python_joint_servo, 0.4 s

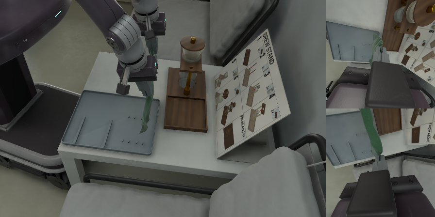R joints -5 32 23 85 28 31 -123, 534 -94 259, 18 26 -95, 95 22 24, 2. L joints -20 46 -11 107 -19 37 141, 486 79 272, 11 17 -98, 96 25 15, 5. Torso joints 486. Base. Camera 743 -652 844, -18 65 -74, 94 34 6
right.servo_j([-0.087, 0.555, 0.400, 1.490, 0.489, 0.535, -2.141])
right.gripper.move(0.002)
left.servo_j([-0.355, 0.794, -0.198, 1.876, -0.339, 0.653, 2.459])
left.gripper.move(0.005)
torso.move(0.486)
base.move(0.000, 0.000, 0.000)

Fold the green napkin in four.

right.servo_j([-0.109, 0.598, 0.377, 1.446, 0.427, 0.517, -2.073])
right.gripper.move(0.000)
left.servo_j([-0.333, 0.834, -0.203, 1.814, -0.346, 0.668, 2.438])
left.gripper.move(0.000)
